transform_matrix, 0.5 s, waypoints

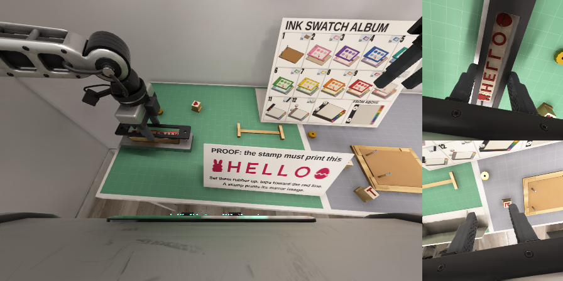R 355 -372 241, 0 0 -100, -3 -100 0, 47. L 355 175 77, 0 0 -100, 100 -7 0, 45. Base. Head 0 59. Camera 108 0 419, 52 0 -86, 0 -100 0
right matrix: 1.000 -0.026 -0.001 0.355 -0.026 -1.000 0.004 -0.372 -0.001 -0.004 -1.000 0.241; gripper: 0.047
left matrix: 0.071 0.997 -0.002 0.355 0.997 -0.071 0.002 0.175 0.002 -0.002 -1.000 0.077; gripper: 0.045
base: 0.000 0.000 0.000
head: 0.001 1.029

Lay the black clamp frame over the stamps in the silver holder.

right matrix: 1.000 -0.027 -0.001 0.355 -0.027 -1.000 0.004 -0.372 -0.001 -0.004 -1.000 0.241
left matrix: 0.072 0.997 -0.002 0.353 0.997 -0.072 0.003 0.180 0.003 -0.002 -1.000 0.062; gripper: 0.035
